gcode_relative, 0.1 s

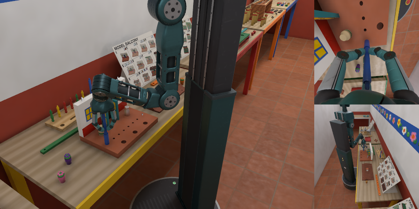R 319 -75 122, 0 0 -100, 2 100 0, 11, tips 0 -13 152, 12 7 153, -13 7 153. Base. Camera 424 821 774, -30 -79 -53, -94 35 0

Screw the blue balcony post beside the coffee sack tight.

G91 G1 X0.0 Y0.0 Z0.0 A0.0 B0.0 C0.0 S16.3
M100 (thumb) 0.0 -2.0 0.0
M100 (index) 1.9 0.7 0.1
M100 (middle) -1.9 0.7 0.1
